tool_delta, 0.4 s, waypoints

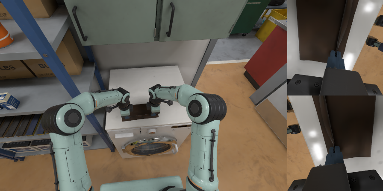R 63 746 420, -1 100 0, -14 0 99, 2. L -106 745 398, 1 100 1, 13 1 -99, 2. Camera 767, 0 80 60, 100 0 0

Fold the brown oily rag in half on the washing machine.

R500500500500500500529 L500500500500500500529
